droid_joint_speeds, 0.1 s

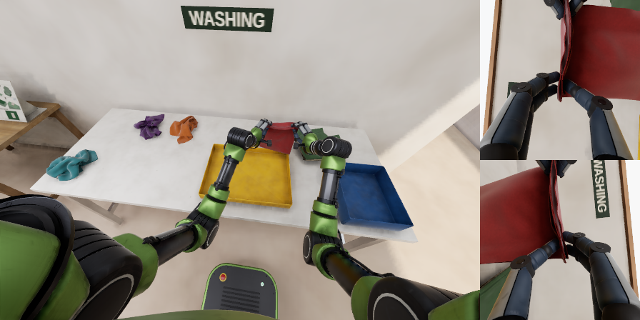R joints 6 19 106 26 -85 -26, 733 -163 341, 88 47 -7, 8 -1 100, 3, tips 0 -8 146, 12 11 148, -12 13 147. L joints -18 22 102 8 -78 -7, 732 -34 344, 88 -47 -7, -7 0 -100, 2, tips 0 11 146, 12 -8 148, -12 -9 148. Torso joints 642. Base. Head 8 52. Camera 109 10 861, 61 9 -79, 14 -99 0

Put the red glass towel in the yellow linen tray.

[-0.07, 0.13, -0.32, -0.03, 0.19, -0.03, 1.00, 0.000, 0.000, 0.000, 0.000, 0.000, 0.000, 0.000, 0.000, 0.000, 0.09, 0.05, -0.22, 0.08, 0.16, -0.11, 1.00, 0.000, 0.000, 0.000, 0.000, 0.000, 0.000, 0.000, 0.000, 0.000, 0.000, 0.000, 0.000, 0.00, 0.00, 0.00]
